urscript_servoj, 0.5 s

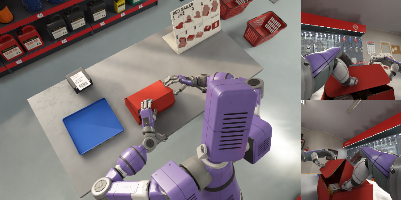R joints 77 64 -91 88 25 54 68, 474 -161 136, 10 90 -43, 52 32 79, 76, tips 16 0 124, 21 91 125, 4 91 125, -12 92 122. L joints 65 50 -85 131 134 48 -53, 438 -10 162, 51 -70 -50, -71 -1 -71, 47, tips 15 -15 124, 21 -77 126, 4 -78 126, -12 -79 122. Torso joints 481. Base. Camera 89 331 1235, 32 -29 -90, -58 -81 6
servoj([1.3466, 1.1204, -1.5927, 1.5274, 0.4383, 0.9357, 1.1919]) # right
rq_move(52) # right
set_thumb([0.016, 0.000, 0.124]) # right
set_index([0.021, 0.091, 0.125]) # right
set_middle([0.004, 0.091, 0.125]) # right
set_ring([-0.012, 0.092, 0.122]) # right
servoj([1.1300, 0.8777, -1.4854, 2.2891, 2.3303, 0.8361, -0.9320]) # left
rq_move(129) # left
set_thumb([0.015, -0.015, 0.124]) # left
set_index([0.021, -0.077, 0.126]) # left
set_middle([0.004, -0.078, 0.126]) # left
set_ring([-0.012, -0.079, 0.122]) # left
set_torso([0.481])
set_base([0.000, 0.000, 0.0000])

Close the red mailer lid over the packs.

servoj([1.3564, 1.0931, -1.5895, 1.4947, 0.4332, 0.9345, 1.2076]) # right
rq_move(47) # right
set_thumb([0.015, 0.000, 0.125]) # right
set_index([0.021, 0.094, 0.125]) # right
set_middle([0.004, 0.094, 0.125]) # right
set_ring([-0.012, 0.094, 0.122]) # right
servoj([1.1292, 0.8767, -1.4849, 2.2855, 2.3260, 0.8345, -0.9301]) # left
rq_move(131) # left
set_thumb([0.012, -0.016, 0.125]) # left
set_middle([0.004, -0.078, 0.125]) # left
